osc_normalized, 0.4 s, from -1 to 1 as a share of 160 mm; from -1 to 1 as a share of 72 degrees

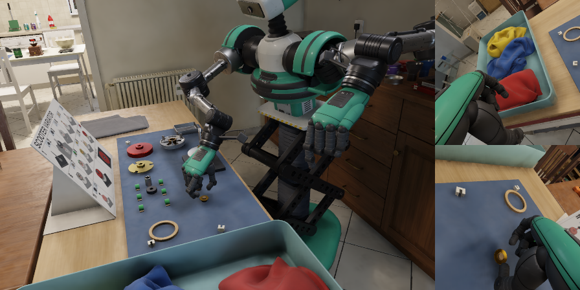R 537 195 34, 1 1 -100, 96 27 1, 19, tips 17 23 107, 17 71 108, 6 43 74, -10 40 66, -22 39 59. L 435 535 258, 0 0 -100, -100 0 0, 38, tips 15 -10 124, 15 -82 125, 6 -43 74, -10 -40 66, -21 -39 60. Base. Camera 913 921 572, -47 -78 -43, -84 54 -6

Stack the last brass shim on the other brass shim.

[0.002, -0.001, -0.110, 0.000, 0.000, 0.000, 0.61, 0.000, 0.000, 0.000, 0.000, 0.000, 0.000, 0.000, 0.000, 0.000, 0.000, 0.000, 0.000, 0.000, 0.000, 0.000, 0.000, 0.000, 0.000, 0.000, 0.000, 0.000, 0.21, 0.000, 0.000, 0.000, 0.000, 0.000, 0.000, 0.000, 0.000, 0.000, 0.000, 0.000, 0.000, 0.000, 0.000, 0.000, 0.000, 0.000, 0.000]
